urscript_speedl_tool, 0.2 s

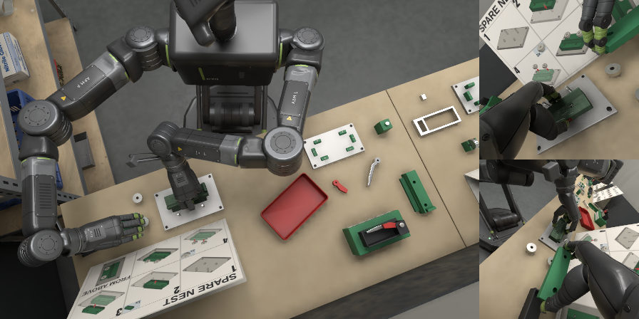R -337 925 26, 0 100 0, 94 0 34, 96, tips 16 -14 122, 21 113 120, 4 112 123, -12 107 122, -29 105 102. L -162 979 123, 4 99 -10, -35 11 93, 34, tips 15 -24 124, 23 -73 125, 6 -73 125, -10 -40 59, -22 -41 53. Base. Camera 1009, 0 97 23, 100 0 0

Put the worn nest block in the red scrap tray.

speedl(in_tool([0.000, -0.002, -0.001, 0.00, 0.00, 0.00]), a=5) # right
rq_move(0) # right
set_thumb([-0.007, 0.004, 0.000]) # right
set_index([0.000, 0.000, 0.000]) # right
set_middle([0.000, 0.000, 0.000]) # right
set_ring([0.000, 0.000, 0.000]) # right
set_little([0.000, 0.000, 0.000]) # right
speedl(in_tool([-0.002, -0.003, -0.019, 0.00, 0.00, 0.00]), a=5) # left
rq_move(205) # left
set_thumb([0.000, 0.000, 0.000]) # left
set_index([0.000, 0.000, 0.000]) # left
set_middle([0.000, 0.000, 0.000]) # left
set_ring([0.000, -0.005, -0.009]) # left
set_little([-0.001, -0.002, -0.006]) # left
set_base([0.000, 0.000, 0.00])
